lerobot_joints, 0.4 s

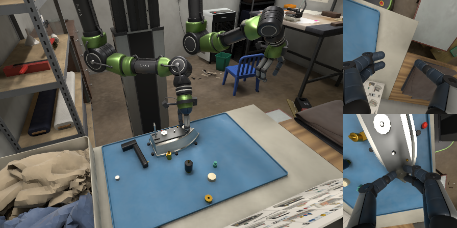R joints -50 -3 97 -36 -76 -114, 381 42 879, 0 0 -100, -98 22 0, 12, tips 0 -15 144, 12 14 146, -12 14 145. L joints 23 -3 121 -41 -105 -117, 380 421 1018, 0 0 -100, -20 98 0, 60, tips 0 39 137, 12 -38 138, -12 -38 138. Torso joints 749. Base. Camera 975 -220 1419, -76 26 -59, 36 93 -4
{"right_j1.pos": -50.3, "right_j2.pos": -3.2, "right_j3.pos": 97.5, "right_j4.pos": -36.1, "right_j5.pos": -76.4, "right_j6.pos": -114.0, "right_grip.pos": 9, "right_thumb_x.pos": 0.0, "right_thumb_y.pos": -14.8, "right_thumb_z.pos": 144.1, "right_index_x.pos": 11.5, "right_index_y.pos": 14.5, "right_index_z.pos": 145.8, "right_middle_x.pos": -11.5, "right_middle_y.pos": 13.7, "right_middle_z.pos": 145.5, "left_j1.pos": 22.8, "left_j2.pos": -2.8, "left_j3.pos": 120.9, "left_j4.pos": -40.6, "left_j5.pos": -104.5, "left_j6.pos": -116.5, "left_grip.pos": 47, "left_thumb_x.pos": 0.0, "left_thumb_y.pos": 39.1, "left_thumb_z.pos": 136.7, "left_index_x.pos": 11.5, "left_index_y.pos": -37.9, "left_index_z.pos": 138.0, "left_middle_x.pos": -11.5, "left_middle_y.pos": -37.9, "left_middle_z.pos": 138.0, "t1.pos": 749.0, "forward.pos": 0.0, "left.pos": 0.0, "turn_left.pos": 0.0}

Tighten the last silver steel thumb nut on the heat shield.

{"right_j1.pos": -50.3, "right_j2.pos": -3.2, "right_j3.pos": 97.6, "right_j4.pos": -35.9, "right_j5.pos": -76.3, "right_j6.pos": -114.5, "right_grip.pos": 0, "right_thumb_x.pos": 0.0, "right_thumb_y.pos": 5.5, "right_thumb_z.pos": 134.3, "right_index_x.pos": 11.5, "right_index_y.pos": -1.6, "right_index_z.pos": 139.3, "right_middle_x.pos": -11.5, "right_middle_y.pos": -2.3, "right_middle_z.pos": 138.5, "left_j1.pos": 22.8, "left_j2.pos": -2.8, "left_j3.pos": 120.9, "left_j4.pos": -40.6, "left_j5.pos": -104.5, "left_j6.pos": -116.6, "left_grip.pos": 47, "left_thumb_x.pos": 0.0, "left_thumb_y.pos": 39.2, "left_thumb_z.pos": 136.8, "left_index_x.pos": 11.5, "left_index_y.pos": -37.3, "left_index_z.pos": 137.6, "left_middle_x.pos": -11.5, "left_middle_y.pos": -37.3, "left_middle_z.pos": 137.7, "t1.pos": 748.9, "forward.pos": 0.0, "left.pos": 0.0, "turn_left.pos": 0.0}
